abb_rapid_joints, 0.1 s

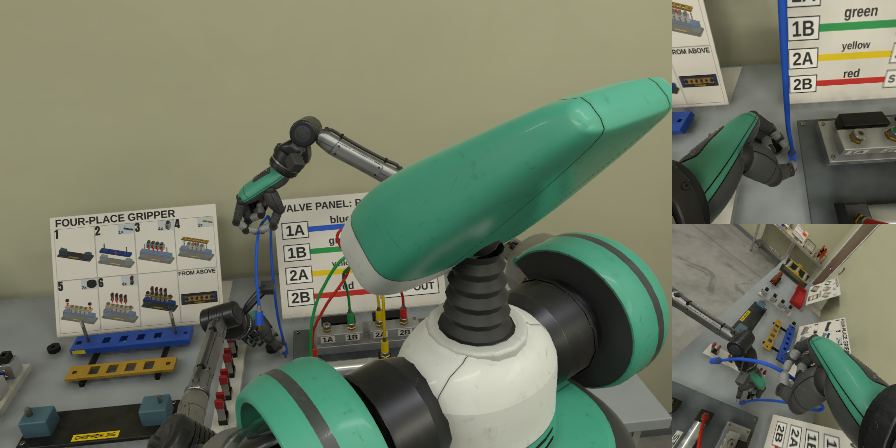R joints 88 18 -55 68 82 -83 -12, 576 -4 1195, -3 2 -100, 52 85 0, 0, tips 19 44 107, 19 59 108, 6 45 63, -10 43 56, -22 42 51. L joints 54 16 -52 64 62 -52 27, 600 -16 900, -22 -48 -85, -96 24 11, 13, tips 15 -28 124, 15 -66 126, 7 -44 74, -10 -40 66, -22 -39 59. Torso joints 325. Base. Camera -285 346 1673, 76 -46 -45, -54 -84 -6
T_ROB_R: MoveAbsJ [88.0,17.7,-54.7,68.0,81.7,-83.3,-11.9], vmax, fine, tool0;
T_ROB_R: g_MoveTo 0.0;
T_ROB_R: Set_thumb [18.6,43.8,106.8];
T_ROB_R: Set_index [18.9,59.4,108.1];
T_ROB_R: Set_middle [6.5,44.8,62.7];
T_ROB_R: Set_ring [-9.6,42.8,55.9];
T_ROB_R: Set_little [-21.8,41.7,51.1];
T_ROB_L: MoveAbsJ [53.7,16.3,-52.1,63.7,62.0,-52.5,26.6], vmax, fine, tool0;
T_ROB_L: g_MoveTo 12.7;
T_ROB_L: Set_thumb [15.5,-27.6,124.3];
T_ROB_L: Set_index [15.2,-66.4,125.7];
T_ROB_L: Set_middle [6.7,-44.1,73.8];
T_ROB_L: Set_ring [-9.7,-40.3,66.2];
T_ROB_L: Set_little [-21.6,-39.2,59.2];
Set_torso [324.7];
Set_base [0.0,0.0,0.0];

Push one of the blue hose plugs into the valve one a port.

T_ROB_R: Set_thumb [18.6,51.0,102.1];
T_ROB_R: Set_index [19.9,52.0,104.5];
T_ROB_R: Set_middle [6.5,44.6,62.8];
T_ROB_R: Set_ring [-9.7,43.0,55.7];
T_ROB_R: Set_little [-21.4,41.7,51.1];
T_ROB_L: MoveAbsJ [53.1,15.7,-52.4,63.2,61.4,-51.6,26.6], vmax, fine, tool0;
T_ROB_L: Set_thumb [15.2,-26.7,124.3];
T_ROB_L: Set_index [15.1,-66.2,125.7];
T_ROB_L: Set_middle [6.6,-44.4,73.4];
T_ROB_L: Set_ring [-9.7,-40.4,65.7];
T_ROB_L: Set_little [-21.4,-39.2,59.3];
